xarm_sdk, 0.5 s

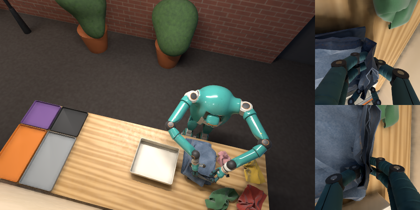R 616 -67 933, 46 26 -85, 88 0 47, 1, tips 0 -12 145, 12 6 147, -12 7 147. L 618 71 930, 43 -38 -82, 88 -1 47, 0, tips 0 12 145, 12 -6 147, -12 -5 147. Base. Camera 893 -417 2483, -48 -6 -87, -22 97 5
right.set_servo_cartesian([615.9, -66.8, 933.0, 150.8, -13.3, 97.2])
right.set_gripper_position(9)
right.move_thumb(0.0, -11.8, 145.1)
right.move_index(11.5, 6.4, 146.6)
right.move_middle(-11.5, 6.9, 146.9)
left.set_servo_cartesian([617.5, 71.5, 930.3, 150.0, 19.3, 78.7])
left.set_gripper_position(0)
left.move_thumb(0.0, 11.6, 145.4)
left.move_index(11.5, -5.9, 147.2)
left.move_middle(-11.5, -4.6, 147.0)
base.move(0.0, 0.0, 0.0)

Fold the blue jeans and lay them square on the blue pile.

right.set_servo_cartesian([619.4, -66.3, 928.0, 151.1, -13.4, 97.1])
right.set_gripper_position(0)
right.move_thumb(0.0, 13.5, 131.5)
right.move_index(11.5, -14.6, 135.3)
right.move_middle(-11.5, -14.7, 135.6)
left.set_servo_cartesian([620.8, 71.9, 925.1, 149.9, 19.3, 78.8])
left.move_thumb(0.0, -16.0, 129.6)
left.move_index(11.5, 15.7, 135.3)
left.move_middle(-11.5, 17.4, 134.8)
base.move(-0.1, 0.0, 0.0)
